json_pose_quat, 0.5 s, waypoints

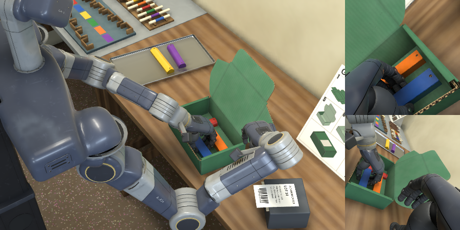R 492 -248 183, 10 24 -97, 36 90 26, 39, tips 15 20 124, 21 74 125, 4 74 126, -13 75 122, -27 77 110. L 470 -52 21, 1 0 -100, -98 19 0, 26, tips 16 -27 124, 21 -68 126, 5 -67 125, -13 -66 121, -27 -65 109. Base. Camera -173 -942 1259, 37 61 -70, 84 -54 -3
{"right": {"position": [0.492, -0.248, 0.183], "rotation": [0.026, 0.187, 0.974, 0.127], "gripper": 0.039, "thumb": [0.015, 0.020, 0.124], "index": [0.021, 0.074, 0.125], "middle": [0.004, 0.074, 0.126], "ring": [-0.013, 0.075, 0.122], "little": [-0.027, 0.077, 0.110]}, "left": {"position": [0.470, -0.052, 0.021], "rotation": [0.002, -0.638, 0.770, -0.001], "gripper": 0.026, "thumb": [0.016, -0.027, 0.124], "index": [0.021, -0.068, 0.126], "middle": [0.005, -0.067, 0.125], "ring": [-0.013, -0.066, 0.121], "little": [-0.027, -0.065, 0.109]}, "base": [0.000, 0.000, 0.000]}

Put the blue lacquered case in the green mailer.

{"right": {"thumb": [0.015, 0.019, 0.124], "index": [0.021, 0.073, 0.125], "middle": [0.004, 0.075, 0.126]}, "left": {"position": [0.470, -0.051, 0.020], "rotation": [0.002, -0.638, 0.770, 0.000], "gripper": 0.034, "thumb": [0.016, -0.023, 0.124], "index": [0.021, -0.072, 0.125], "middle": [0.005, -0.072, 0.125], "ring": [-0.013, -0.071, 0.121], "little": [-0.027, -0.070, 0.109]}}
